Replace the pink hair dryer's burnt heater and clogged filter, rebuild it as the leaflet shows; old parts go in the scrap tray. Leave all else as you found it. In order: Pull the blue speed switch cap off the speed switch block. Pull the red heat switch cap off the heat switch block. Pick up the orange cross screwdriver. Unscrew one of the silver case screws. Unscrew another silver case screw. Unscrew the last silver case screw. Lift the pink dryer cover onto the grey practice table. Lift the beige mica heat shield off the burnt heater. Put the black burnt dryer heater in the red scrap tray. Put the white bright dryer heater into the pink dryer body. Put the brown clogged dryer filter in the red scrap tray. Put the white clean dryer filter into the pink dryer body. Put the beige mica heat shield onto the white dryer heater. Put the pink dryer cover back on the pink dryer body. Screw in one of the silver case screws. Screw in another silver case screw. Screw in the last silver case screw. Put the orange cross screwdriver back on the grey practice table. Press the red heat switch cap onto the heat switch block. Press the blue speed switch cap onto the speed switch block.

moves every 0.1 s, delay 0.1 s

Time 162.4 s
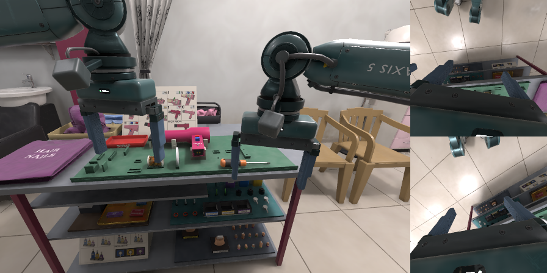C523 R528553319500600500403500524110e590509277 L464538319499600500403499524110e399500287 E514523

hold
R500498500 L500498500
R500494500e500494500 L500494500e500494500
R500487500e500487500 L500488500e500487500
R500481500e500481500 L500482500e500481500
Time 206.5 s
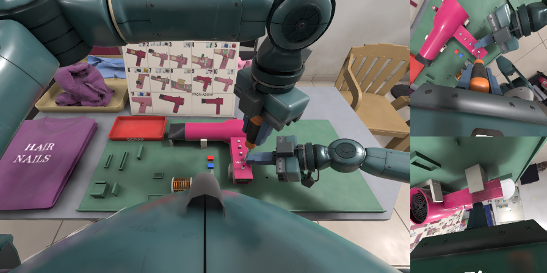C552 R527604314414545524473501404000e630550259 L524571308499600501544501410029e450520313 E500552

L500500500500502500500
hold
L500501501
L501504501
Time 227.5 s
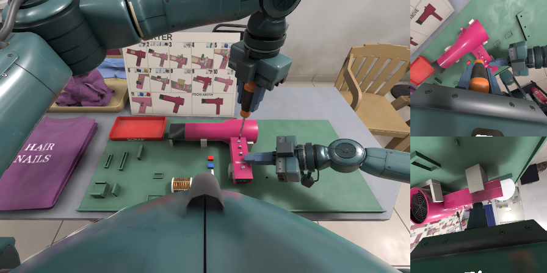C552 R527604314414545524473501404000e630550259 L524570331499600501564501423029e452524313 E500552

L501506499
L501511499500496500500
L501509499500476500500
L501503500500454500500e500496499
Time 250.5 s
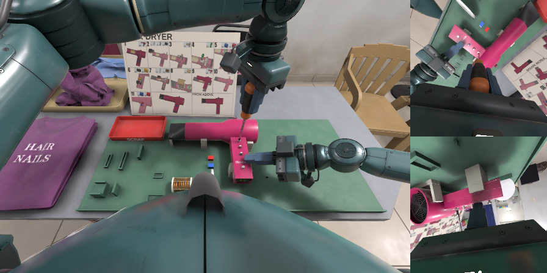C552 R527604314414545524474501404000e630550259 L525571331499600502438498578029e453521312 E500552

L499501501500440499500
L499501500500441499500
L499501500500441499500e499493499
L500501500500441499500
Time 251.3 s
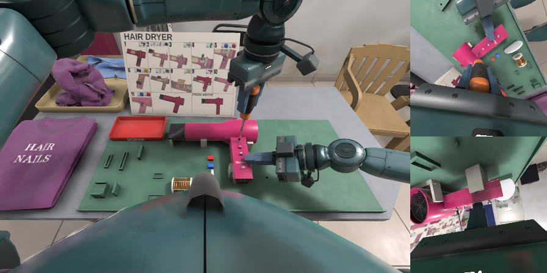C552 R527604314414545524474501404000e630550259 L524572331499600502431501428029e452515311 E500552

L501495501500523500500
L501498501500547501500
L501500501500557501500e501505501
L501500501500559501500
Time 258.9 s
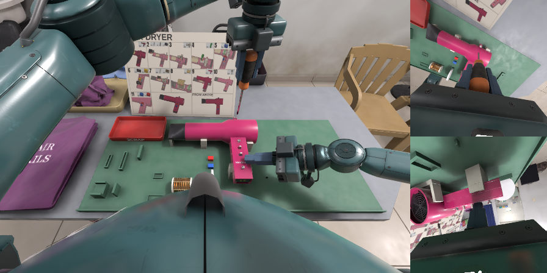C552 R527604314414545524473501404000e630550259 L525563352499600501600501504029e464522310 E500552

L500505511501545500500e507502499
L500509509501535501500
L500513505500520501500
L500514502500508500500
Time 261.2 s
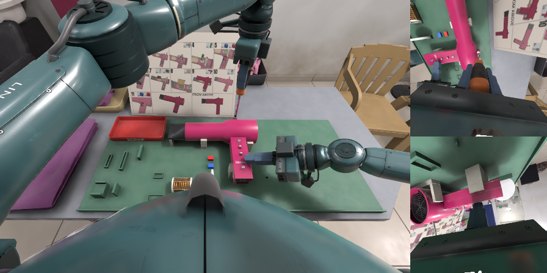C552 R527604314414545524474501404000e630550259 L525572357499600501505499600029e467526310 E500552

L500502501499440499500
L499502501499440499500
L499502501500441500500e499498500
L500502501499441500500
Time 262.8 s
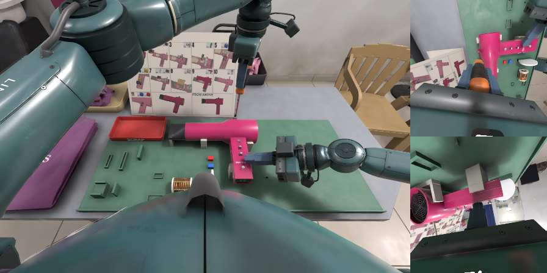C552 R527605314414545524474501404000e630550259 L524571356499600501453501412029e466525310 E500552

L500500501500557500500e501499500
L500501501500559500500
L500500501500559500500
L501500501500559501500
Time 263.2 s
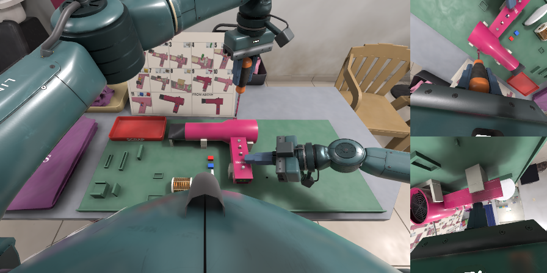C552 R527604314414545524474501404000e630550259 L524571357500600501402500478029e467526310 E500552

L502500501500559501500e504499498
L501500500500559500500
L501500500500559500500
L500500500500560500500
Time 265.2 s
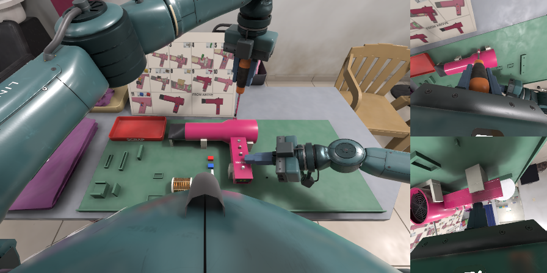C552 R527605314414545524474501404000e630550259 L524571356499600501588501453029e466527310 E500552

L501501500
L501504501
L501507501500496500500
L501505501500476500500
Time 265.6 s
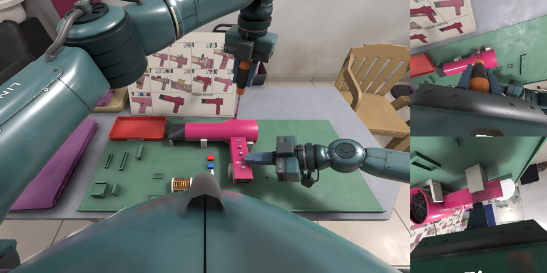C552 R527605314414545524474501404000e630550259 L525572356499600501589501455029e467528310 E500552

L501502501500453500500e501499499
L501502501500442499500
L501502501500440499500
L501502501500440500500e501498499
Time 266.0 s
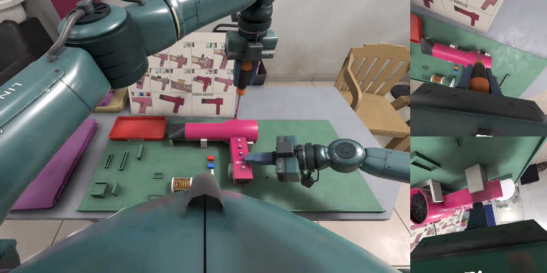C552 R527604314414545524474501404000e630550259 L525572356499600501592500540029e467527310 E500552

L501502501500440500500
L500502501500440500500
L500502502500440499500
L500502502500440499500
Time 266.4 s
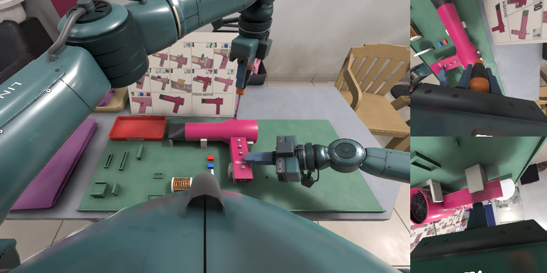C552 R527604314414545524474501404000e630550259 L525572357499600501538499593029e467527310 E500552

L500502502500440500500e501499499
L500502501500440500500
L499502501500440500500
L499502501500441499500
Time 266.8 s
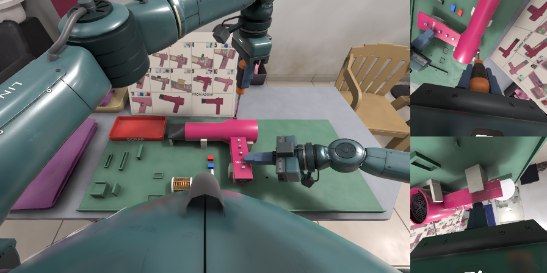C552 R527604314414545524474501404000e630550259 L525572357499600501452498588029e468527310 E500552

L499502501500440499500e497497501
L499502501499440500500
L499502500499440500500
L500502500500440500500
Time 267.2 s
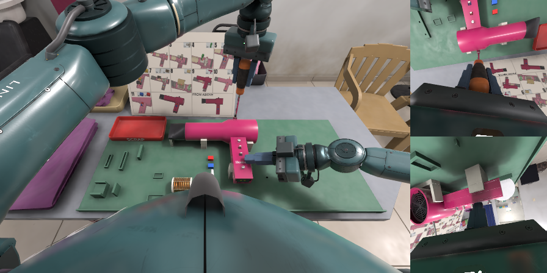C552 R527604314414545524473501404000e630550259 L524572357499600501402499518029e467526310 E500552

L499502500500440500500
L499502500500441499500e496499502
L500502500500441499500
L500502499500440500500
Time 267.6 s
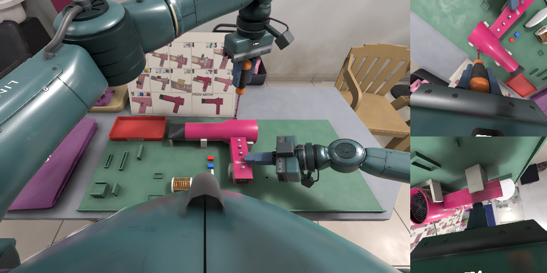C552 R527605314414545524474501404000e630550259 L524572357499600501423500436029e466526310 E500552

L501501499500444500500e499498500
L500498500500465500500
L500495501499491500500
L500495501500523500500
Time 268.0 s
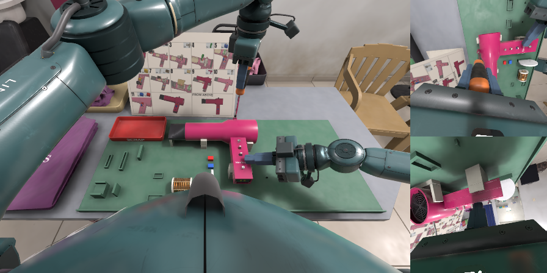C552 R527605314414545524474501404000e630550259 L524571356499600500465500406029e467525310 E500552

L500498500500547500500
L500500501500557500500
L501500501500559500500e501499499
L501500501500559500500
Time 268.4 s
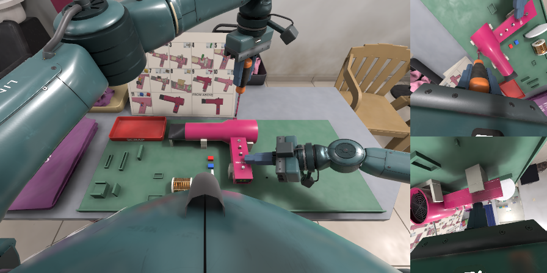C552 R527605314414545524474501404000e629550259 L524571357499600501405500468029e467526310 E500552

L500500501500559500500
L500500501500559500500
L500500501500559500500e501499499
L501500500500559501500
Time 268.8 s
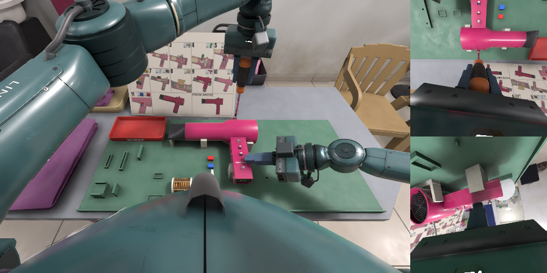C552 R527605314414545524474501404000e630550259 L524571357500600500415499552029e467526310 E500552

L501500500501559501500
L502500500500560500500
L501500500500560500500e501499500
L501500500500559500500
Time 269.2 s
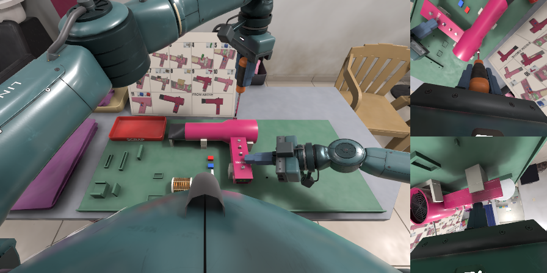C552 R527604314414545524474501404000e630550259 L525571357499600501487499599029e468526309 E500552

L500500500500559500500
L501500499500559500500
L501500499500559500500e497499499
L500500499500560500500
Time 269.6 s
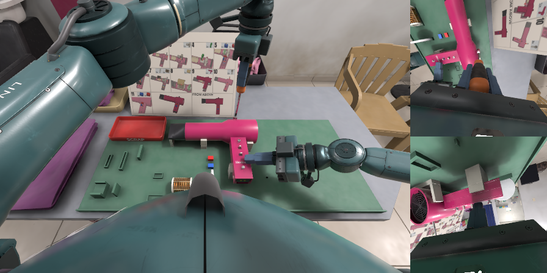C552 R527604314414545524474501404000e630550259 L525571356499600501568500573029e468526309 E500552

L500500500500560500500
L500500500500559500500
L499500500501559500500e498498502
L499500500501559500500
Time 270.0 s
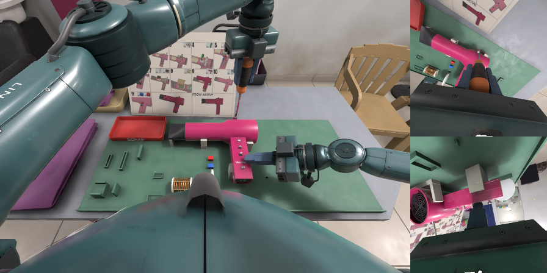C552 R527604314414545524474501404000e629550259 L525571356499600501600501504029e467526310 E500552

L499500500500555500500
L500500500500535500500
L500500500500513500500
hold
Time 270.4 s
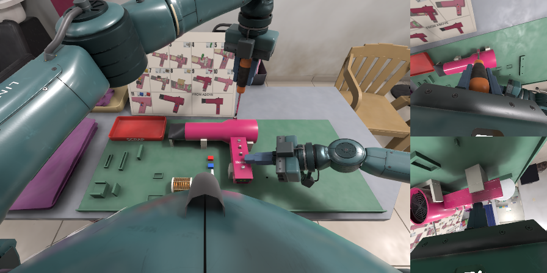C552 R527604314414545524474501404000e630550259 L525570356499600501588501453029e467527310 E500552

hold
L500504500
L500507500500496500500
L500505500500476500500
L501502500500454500500e502497500
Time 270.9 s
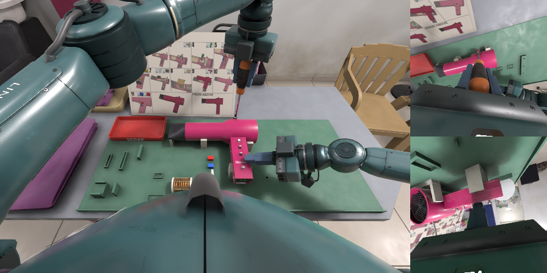C552 R527604314414545524474501404000e630550259 L525572356499600501594501466029e466528310 E500552

L501502501499443500500
L501502501499440500500
L501502501500440500500
L501502501500440500500
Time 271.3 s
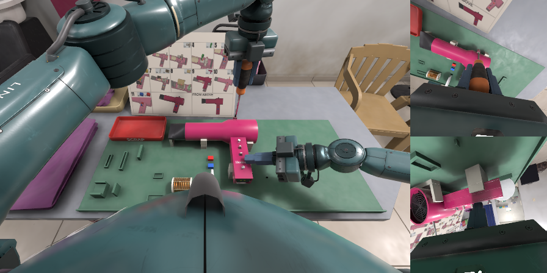C552 R527604314414545524474501404000e630550259 L525572356499600501592500540029e467527310 E500552

L501502501500440500500e502498499
L500502501500440500500
L500502501500440499500
L500502502499441499500
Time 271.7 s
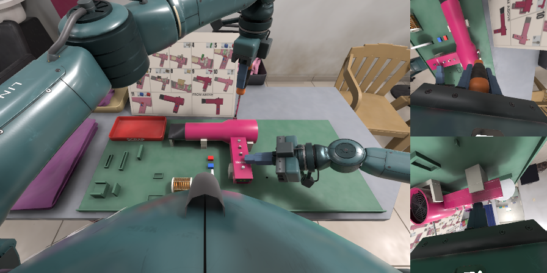C552 R527605314414545524474501404000e630550259 L525572357499600501527499596029e467527310 E500552

L500502502499441499500e502499500
L500502501500440500500
L500502501500440500500
L500502501500440500500
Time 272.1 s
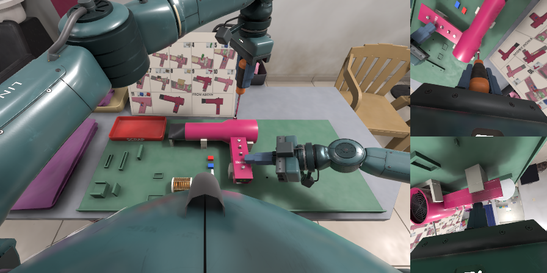C552 R527604314414545524474501404000e630550259 L525572357499600501443499582029e468527310 E500552

L500502501500440500500e499499500
L499502500500441499500
L499502500500441499500
L499502500500441500500e498499500
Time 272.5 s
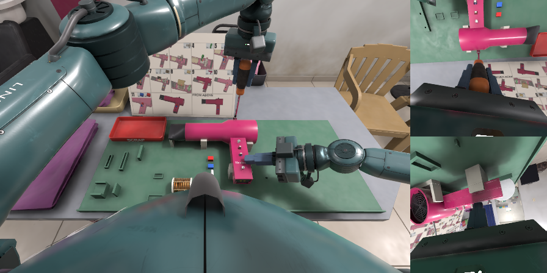C552 R527605314414545524473501404000e629550259 L524572357499600501400499507029e467527310 E500552

L500502500500440500500
L500502500500440500500
L500502500500441500500
L500501500500445499500e498497501
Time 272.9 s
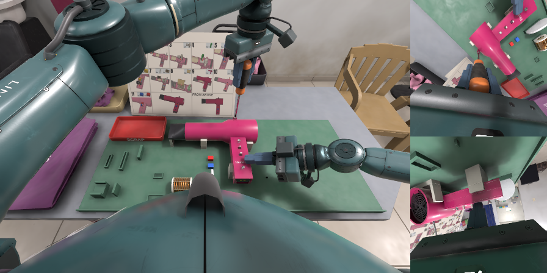C552 R527605314414545524474501404000e630550259 L524572357499600501431500427029e467526310 E500552

L500498500500465500500
L500495501500491500500
L500495501500523500500
L500498501500547500500
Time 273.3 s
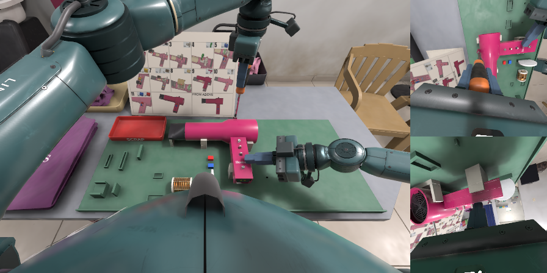C552 R527604314414545524474501404000e629550259 L524570357499600501461500408029e467525310 E500552

L500500501500557500500
L501500501500559500500
L501500501500559500500e502498499
L501500501500559500500
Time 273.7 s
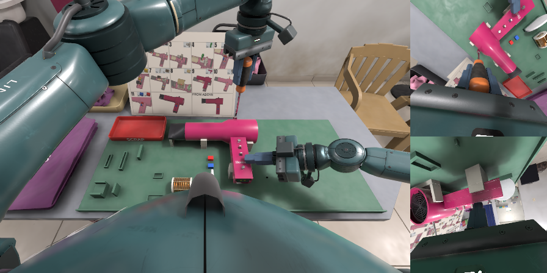C552 R527604314414545524474501404000e630550259 L524571357500600500402500478029e467526310 E500552

L501499501501559500500
L501500500500559501500
L501500500500559501500
L502500499500559500500e500498499
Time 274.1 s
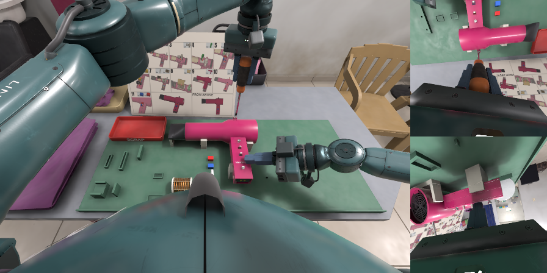C552 R527605314414545524474501404000e629550259 L525570357499600501421499562029e468526309 E500552

L501500499500559500500
L500500500500560500500
L501500500500560500500
L501500499500559500500
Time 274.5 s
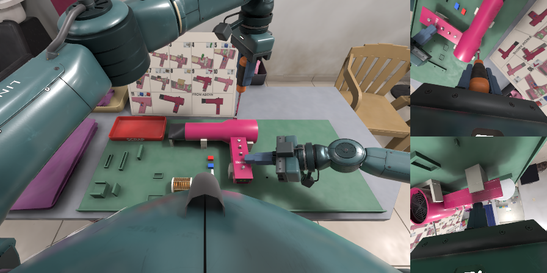C552 R527604314414545524474501404000e630550259 L525570357499600501498499600029e468526309 E500552

L500500499501559500500e498499502
L499501499500559500500
L499500500500559500500
L500500500500559500500e499498500
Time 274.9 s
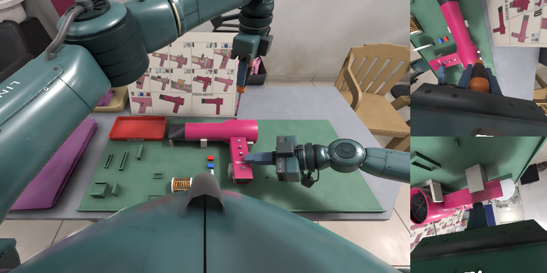C552 R527604314414545524474501404000e630550259 L525570356499600501568500573029e468527310 E500552

L500500500500560500500
L499500500501560500500
L499500500500559500500
L499500500500555500500
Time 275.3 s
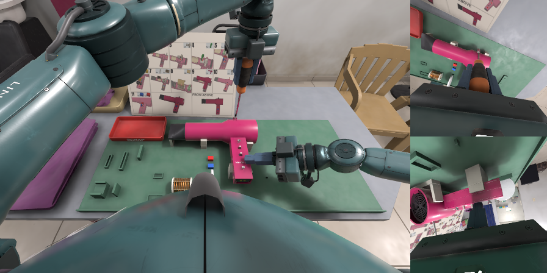C552 R527605314414545524474501404000e630550259 L525571356499600501598501482029e467527310 E500552

L500500500500535500500
hold
L500500500500502500500
hold
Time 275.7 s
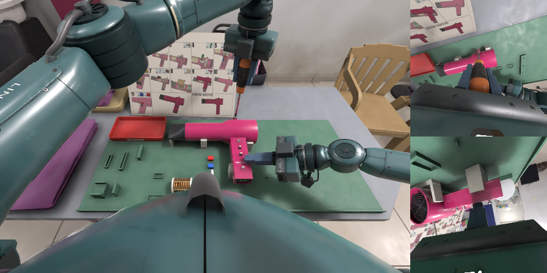C552 R527605314414545524474501404000e630550259 L525571356499600501588501453029e467527310 E500552

hold
L500504501e501497500
L500507501500496500500e499500500
L500504501500476500500e499501500
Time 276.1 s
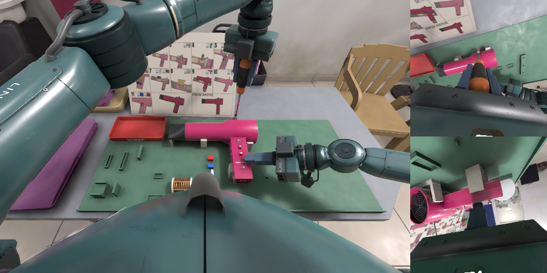C552 R527604314414545524474501404000e630550259 L525572356499600501588501453029e467527310 E500552

L500502501500453500500e500501500
L500502501500442500500
L501502501500441500500
L501502501500441500500
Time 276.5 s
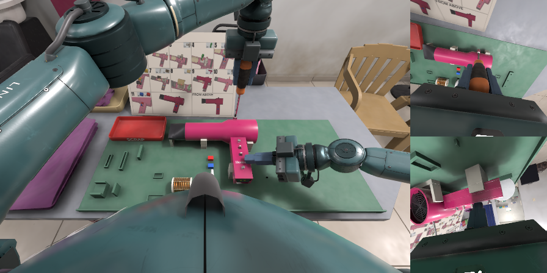C552 R527604314414545524474501404000e630550259 L525572356500600501595500530029e467527310 E500552

L501502501500441500500e500498499
L500502501500441500500
L500502501500440500500
L500502501499440500500
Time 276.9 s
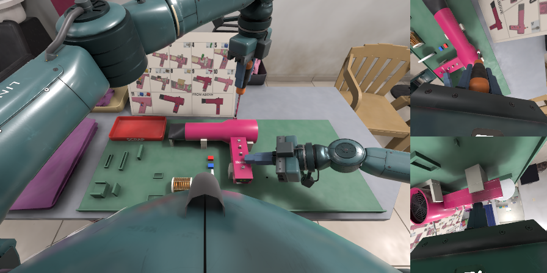C552 R527604314414545524474501404000e630550259 L525572356499600501548499588029e467527310 E500552

L500502501499441500500e501499499
L500502500500441500500
L500502500500440500500
L500502501499440500500
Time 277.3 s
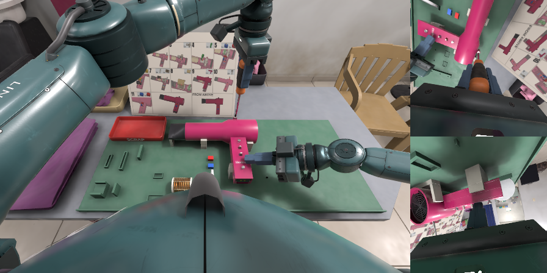C552 R527605314414545524474501404000e630550259 L525572357499600502462498592029e467527310 E500552

L500502501499441500500e500499498
L500502500500441500500
L500502500500441499500
L500502500499441499500
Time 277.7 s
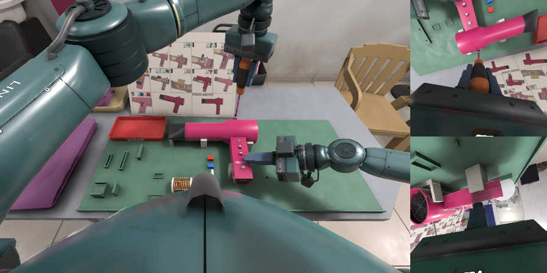C552 R527605314414545524474501404000e630550259 L525572357499600501404498529029e467526310 E500552

L500502501499441499500e499499500
L500502500500441500500
L500502500500440500500
L500502500500440499500
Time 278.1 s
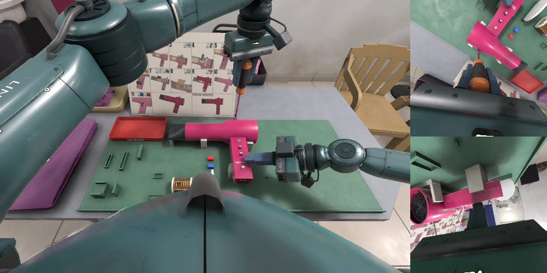C552 R527605314414545524474501404000e630550259 L524572357499600501417500444029e467526310 E500552

L500501500500445499500e498498501
L500498500500465500500
L501495501500491500500
L501495501500523500500
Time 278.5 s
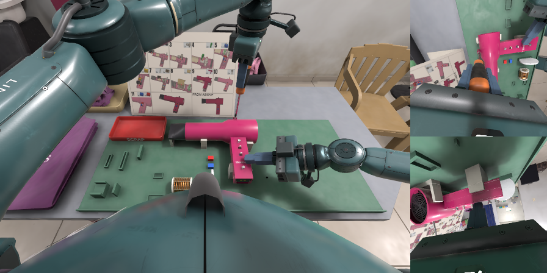C552 R527604314414545524474501404000e630550259 L524571356499600501466500406029e467525310 E500552

L500498501500547500500
L500500501500557500500
L500500501500559500500e501499500
L501500500500559500500
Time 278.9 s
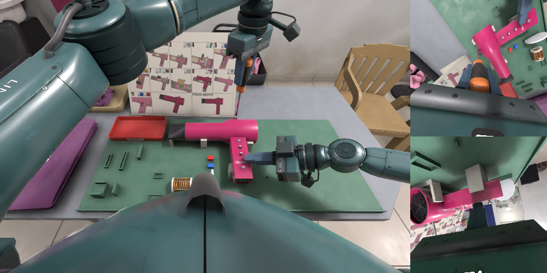C552 R527604314414545524474501404000e630550259 L524570357499600501415500448029e467525310 E500552

L501499500500559500500
L501500500500559500500
L500500500500559500500e501498500
L501500500500559501500
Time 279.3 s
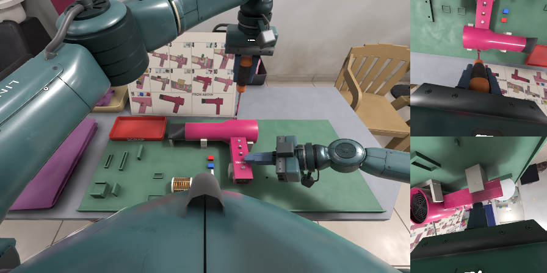C552 R527604314414545524474501404000e630550259 L525570357500600500410499543029e468526309 E500552

L501500500501559500500
L501501499500560500500
L499500500500560500500
L500500500500559500500e500498500
